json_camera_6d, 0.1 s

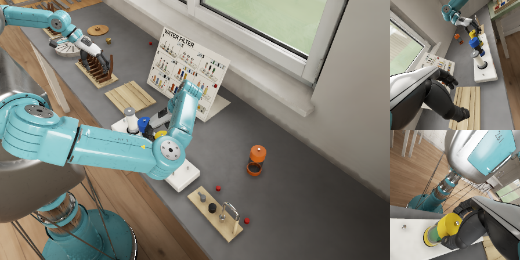R -122 30 1063, 0 68 73, -100 7 -6, 50, tips 15 12 124, 25 77 125, 6 77 125. L -419 -261 1222, 0 68 73, -98 -13 12, 62, tips 15 -8 125, 24 -85 126, 6 -85 126. Base. Camera 948, 0 -68 -73
{"right": {"position": [-0.122, 0.030, 1.063], "rotation": [0.093, 0.726, -0.682, -0.996, 0.066, -0.065], "gripper": 0.050, "thumb": [0.015, 0.012, 0.124], "index": [0.025, 0.077, 0.125], "middle": [0.006, 0.077, 0.125]}, "left": {"position": [-0.419, -0.261, 1.222], "rotation": [-0.178, 0.722, -0.669, -0.984, -0.130, 0.122], "gripper": 0.062, "thumb": [0.015, -0.008, 0.125], "index": [0.024, -0.085, 0.126], "middle": [0.006, -0.085, 0.126]}, "base": [0.000, 0.000, 0.000]}

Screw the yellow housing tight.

{"right": {"position": [-0.122, 0.031, 1.064], "rotation": [-0.064, 0.727, -0.683, -0.998, -0.048, 0.042], "gripper": 0.035, "thumb": [0.017, 0.040, 0.119], "index": [0.023, 0.063, 0.123], "middle": [0.006, 0.065, 0.122]}, "left": {"position": [-0.418, -0.261, 1.222], "rotation": [-0.178, 0.722, -0.669, -0.984, -0.130, 0.122], "gripper": 0.062, "thumb": [0.015, -0.008, 0.125], "index": [0.024, -0.086, 0.126], "middle": [0.006, -0.086, 0.126]}, "base": [0.000, 0.000, 0.000]}
